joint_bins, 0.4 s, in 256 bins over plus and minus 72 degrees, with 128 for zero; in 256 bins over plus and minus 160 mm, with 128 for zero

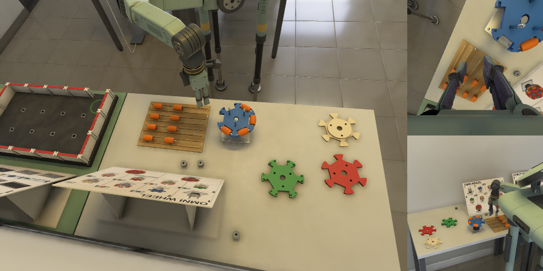R joints 67 102 -76 116 -73 97 -71, 643 -49 135, 0 0 -100, 84 54 0, 35. Torso joints 614. Base. Camera 1153 135 838, -45 -18 -88, -17 98 -12

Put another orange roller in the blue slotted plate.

149 122 118 133 118 120 152 75 128 128 128 128
